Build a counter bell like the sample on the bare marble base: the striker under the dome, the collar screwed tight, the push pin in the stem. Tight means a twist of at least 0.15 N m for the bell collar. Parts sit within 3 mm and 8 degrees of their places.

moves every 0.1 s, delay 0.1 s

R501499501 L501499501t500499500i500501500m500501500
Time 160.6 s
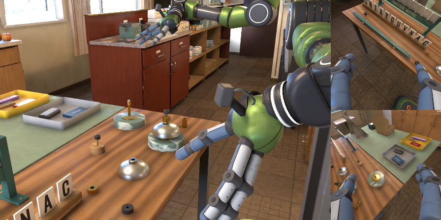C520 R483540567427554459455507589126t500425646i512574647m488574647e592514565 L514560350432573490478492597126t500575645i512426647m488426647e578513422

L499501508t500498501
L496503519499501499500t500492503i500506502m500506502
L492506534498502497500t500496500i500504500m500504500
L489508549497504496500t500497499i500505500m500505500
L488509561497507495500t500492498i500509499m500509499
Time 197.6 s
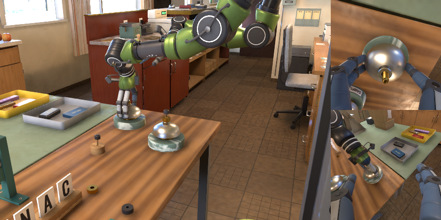C520 R483560567427554459455507589126t500425646i512574647m488574647e592534565 L467599529500600500529500596080t500549645i512451646m488451646e536518473

L501498499t500502500i500498500m500498500
L501488499t500503500i500497500m500497500
L501475499t500505500i500496500m500496500
L501459499t500512500i500489500m500489500
L501449495500499501500t500503500i500498500m500498500
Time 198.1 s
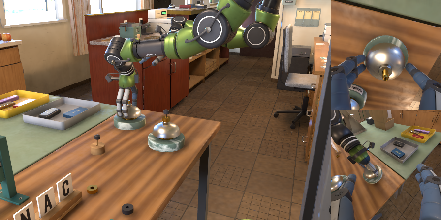C520 R483560567427554459455507589126t500425646i512574647m488574647e592534565 L467595529500600500529500596090t500554645i512447646m488447646e538520473

L500453480503497506500t500503500i500497500m500497500
L499466463506494511500t500497500i500503500m500503500
L498484447509492515500t500495501i500503501m500503501
L498497438510490517500i500503500m500504500
L497506432510489519500t500499500i500500499m500501500
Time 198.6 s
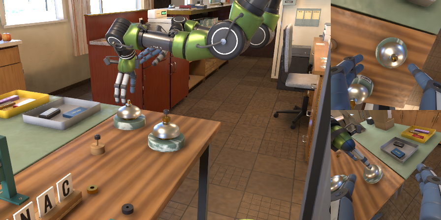C520 R483560567427554458455507589126t500425646i512574647m488574647e592534565 L466581518488599507523496597093t500555645i512445647m488445647e551529462

L497510429509488519500t500494500i500504500m500504500
L496511429507488518500t500497500i500503500
L496511428505487516500t500495500i500506500m500509500
L495511429502487513500t500495500i500505500m500505500
L495511429501487509500t500492500i500508500m500507500
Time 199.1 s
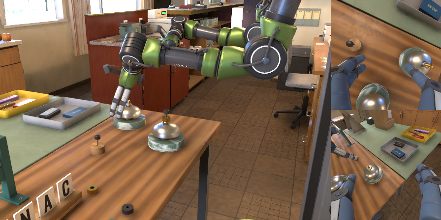C520 R483560567427554459455507589126t500425646i512574647m488574647e592534565 L464585491463592513509489599081t500550646i512450646m488452647e569535450

L494511429499487505500t500495500i500505500m500505500
L494511429498487501500t500495500i500508500m500508500
L494511429497487497500t500495500i500505500m500505500
L494511429497487493500t500491500i500508500m500508500
L493511430497487489500t500495500i500505500m500505500
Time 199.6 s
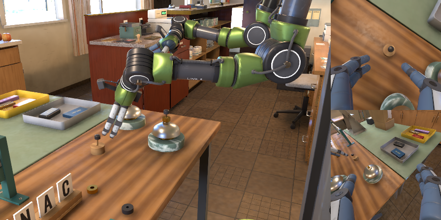C520 R483560567427554459455507589126t500425646i512574647m488574647e592534565 L461590463458591505492490599064t500541646i512459647m488460647e571536446

L492510430498487485500t500495500i500508500m500508500
L492510430498487482500t500495500i500505500m500505500
L492509431499488480500t500495500i500508500m500505500
L493510436500489479500t500495500i500505500m500505500
L494511442502490480500t500495500i500505500m500505500
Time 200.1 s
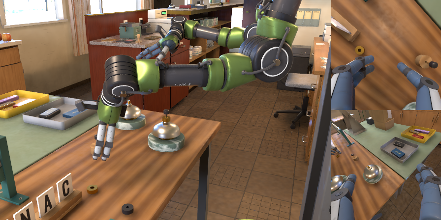C520 R483560567427554459455507589126t500425646i512574647m488574647e592534565 L458594435478598498474496596046t500532646i512469647m488469647e556532439

L495514455502491483500t500498500i500501500m500501500
L497515468502493486500t500493498i500506499m500505499
L499511483t500497500i500503500m500503500
L501505492500498495500t500495499i500504499m500504499
Lt500501500i500499500m500500501
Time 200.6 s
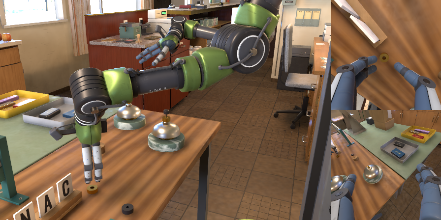C520 R483560567427555459455507589126t500425646i512574647m488574647e592534565 L456600420499600500464500593034t500526645i512474646m488474646e543525432

Lt500501500i500500501m500499500
Li500499501
hold
L500501501
L500509501
L500518502501499501500
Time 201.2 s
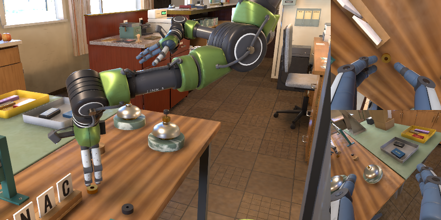C520 R483560567427555459455507589126t500425646i512574647m488574647e592534565 L456601420500600499464501593035t500526645i512474647m488474647e542525432

L500524502
L500525502m500501500
L500517501
L501509501
hold
